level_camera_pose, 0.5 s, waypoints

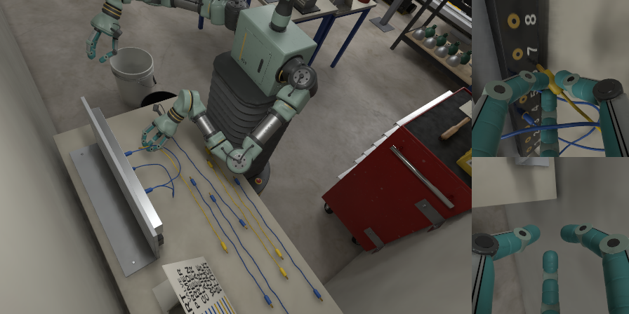R -366 726 840, -33 77 -54, -93 -37 4, 26, tips 0 -21 147, 18 11 147, -18 11 146. L -157 913 607, -58 71 -40, 20 60 77, 10, tips 0 14 147, 9 -5 146, -12 -9 148. Base. Camera 1018, 17 83 54, 98 -20 0
R408682460467577446407463504026t500500500i500500500m500500500 L461728402442571460520560577010t500500500i500500500m500500500 B500500500

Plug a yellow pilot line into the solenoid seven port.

R409682460467577446407463504027m499500500 L452732396454556431493575566007t500498499i499501499m501503499
